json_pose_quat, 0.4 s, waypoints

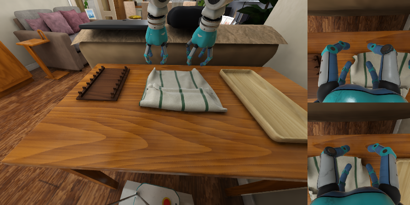R 641 -88 56, 29 3 -96, -60 -78 -21, 59, tips 0 -36 123, 36 0 123, 0 36 123, -36 0 123. L 620 84 57, 24 2 -97, 76 -63 17, 58, tips 0 36 123, 36 0 123, 0 -36 123, -36 0 123. Base. Head 10 45. Camera 158 14 242, 70 12 -71, 17 -98 0
{"right": {"position": [0.641, -0.088, 0.056], "rotation": [0.065, -0.933, 0.328, -0.132], "gripper": 0.059, "thumb": [0.000, -0.036, 0.123], "index": [0.036, 0.000, 0.123], "middle": [0.000, 0.036, 0.123], "ring": [-0.036, 0.000, 0.123]}, "left": {"position": [0.620, 0.084, 0.057], "rotation": [0.042, 0.895, 0.428, 0.116], "gripper": 0.058, "thumb": [0.000, 0.036, 0.123], "index": [0.036, 0.000, 0.123], "middle": [0.000, -0.036, 0.123], "ring": [-0.036, 0.000, 0.123]}, "base": [0.000, 0.000, 0.000], "head": [0.175, 0.784]}

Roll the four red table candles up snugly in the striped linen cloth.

{"right": {"position": [0.636, -0.089, 0.025], "rotation": [0.064, -0.931, 0.330, -0.140], "gripper": 0.044, "thumb": [0.000, -0.029, 0.123], "index": [0.029, 0.000, 0.123], "middle": [0.000, 0.029, 0.123], "ring": [-0.028, 0.000, 0.123]}, "left": {"position": [0.611, 0.088, 0.023], "rotation": [0.042, 0.895, 0.429, 0.116], "gripper": 0.043, "thumb": [0.000, 0.030, 0.122], "index": [0.028, 0.000, 0.122], "middle": [0.000, -0.028, 0.122], "ring": [-0.028, 0.000, 0.122]}}
